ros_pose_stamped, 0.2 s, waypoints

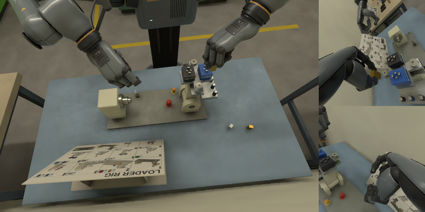R 505 -152 347, -13 35 -93, 94 34 0, 17, tips 17 23 107, 26 69 109, 6 44 75, -13 40 66. L 506 101 359, 22 -4 -97, -32 94 -11, 3, tips 16 -32 123, 25 -60 125, 6 -45 63, -14 -43 57. Base. Camera 792 -75 752, -40 -1 -92, 10 99 -5
right_pose: {position: {x: 0.5055, y: -0.1522, z: 0.3466}, orientation: {x: -0.564, y: -0.803, z: -0.110, w: 0.156}}
right_gripper: {position: 0.0169}
right_thumb: {thumb_x: 0.0173, thumb_y: 0.0233, thumb_z: 0.1072}
right_index: {index_x: 0.0260, index_y: 0.0693, index_z: 0.1088}
right_middle: {middle_x: 0.0056, middle_y: 0.0440, middle_z: 0.0750}
right_ring: {ring_x: -0.0131, ring_y: 0.0403, ring_z: 0.0665}
left_pose: {position: {x: 0.5057, y: 0.1009, z: 0.3594}, orientation: {x: -0.168, y: 0.979, z: -0.038, w: 0.108}}
left_gripper: {position: 0.0034}
left_thumb: {thumb_x: 0.0162, thumb_y: -0.0325, thumb_z: 0.1230}
left_index: {index_x: 0.0247, index_y: -0.0599, index_z: 0.1245}
left_middle: {middle_x: 0.0056, middle_y: -0.0448, middle_z: 0.0631}
left_ring: {ring_x: -0.0136, ring_y: -0.0430, ring_z: 0.0567}
base: {forward: 0.0000, left: 0.0000, turn_left: 0.000}

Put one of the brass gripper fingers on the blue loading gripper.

right_pose: {position: {x: 0.5054, y: -0.1522, z: 0.3467}, orientation: {x: -0.565, y: -0.803, z: -0.110, w: 0.155}}
right_gripper: {position: 0.0165}
right_thumb: {thumb_x: 0.0173, thumb_y: 0.0235, thumb_z: 0.1073}
right_index: {index_x: 0.0257, index_y: 0.0689, index_z: 0.1088}
right_middle: {middle_x: 0.0056, middle_y: 0.0442, middle_z: 0.0744}
right_ring: {ring_x: -0.0132, ring_y: 0.0403, ring_z: 0.0666}
left_pose: {position: {x: 0.4899, y: 0.0979, z: 0.3522}, orientation: {x: -0.167, y: 0.980, z: -0.038, w: 0.105}}
left_gripper: {position: 0.0000}
left_thumb: {thumb_x: 0.0202, thumb_y: -0.0475, thumb_z: 0.1180}
left_index: {index_x: 0.0237, index_y: -0.0459, index_z: 0.1190}
left_middle: {middle_x: 0.0056, middle_y: -0.0448, middle_z: 0.0630}
left_ring: {ring_x: -0.0134, ring_y: -0.0426, ring_z: 0.0567}
